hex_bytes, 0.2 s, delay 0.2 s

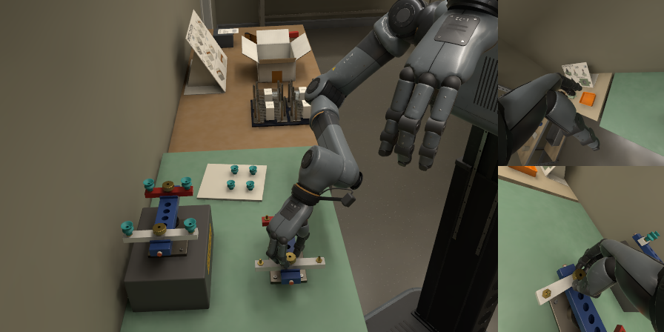R 61 763 719, 2 100 -1, -80 1 -60, 19, tips 17 29 123, 25 66 124, 6 65 124, -14 42 56. L 192 286 471, 0 100 0, 65 0 76, 96, tips 17 13 122, 29 -106 123, 6 -107 125, -18 -107 121. Base. Camera 875, -2 58 82, 100 4 0

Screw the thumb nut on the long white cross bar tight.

7FD8058017FA80AC9DF55800800800800800800800800800800800800800800800800800800000800800800800800800800800800800800800800800800
